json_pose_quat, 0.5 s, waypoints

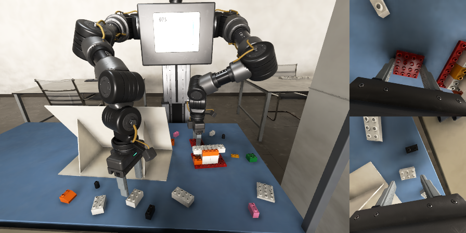R 621 -155 71, 0 0 -100, 93 -36 0, 62. L 299 85 12, 0 0 -100, 100 8 0, 63. Base. Camera 996 -26 436, -92 1 -38, 2 100 -2
{"right": {"position": [0.621, -0.155, 0.071], "rotation": [0.000, 0.826, 0.564, 0.001], "gripper": 0.062}, "left": {"position": [0.299, 0.085, 0.012], "rotation": [0.001, -0.678, -0.735, 0.001], "gripper": 0.063}, "base": [0.000, 0.000, 0.000]}

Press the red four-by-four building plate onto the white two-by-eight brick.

{"right": {"position": [0.621, -0.155, 0.070]}, "left": {"position": [0.299, 0.085, 0.025], "rotation": [0.004, -0.678, -0.735, 0.003], "gripper": 0.053}}
